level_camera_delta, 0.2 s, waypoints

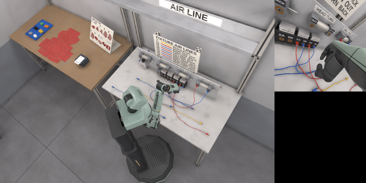R 86 1791 1008, 2 100 1, 93 -2 37, 9, tips 23 36 129, 24 76 131, 8 52 90, -13 49 80. Base. Camera 1925, -13 86 50, 99 15 0

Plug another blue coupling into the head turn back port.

R490503486493487495501i500500500m500500500r500500500 B500500500
